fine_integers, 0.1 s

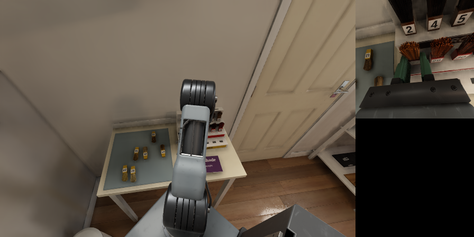R 344 -346 105, 66 -56 -50, -64 -76 0, 23. Base. Head -48 44. Camera -5 106 784, 48 -53 -70, -74 -67 0
34386,-34571,10487,23098,-8475,13366,2279,0,0,0,-8353,7725

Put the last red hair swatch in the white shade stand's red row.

34384,-34573,9981,23102,-8478,13363,1375,12,-5,-2,-8358,7728
